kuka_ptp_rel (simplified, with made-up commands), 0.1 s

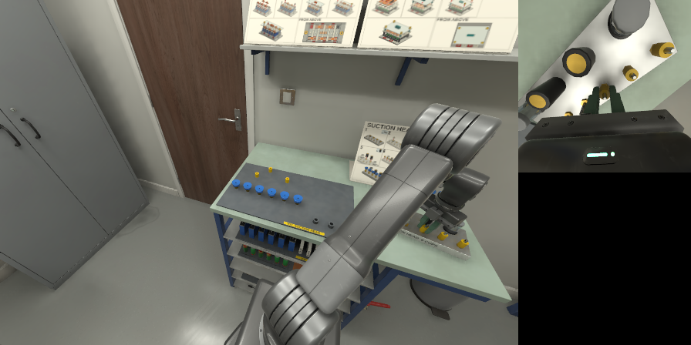R joints 34 51 66 0 63 14, 524 -391 933, 0 0 -100, -74 -67 0, 18. Torso joints 480. Base. Camera -88 29 1533, 73 28 -63, 36 -93 0

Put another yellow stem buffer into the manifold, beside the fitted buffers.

GRIP(31.7)
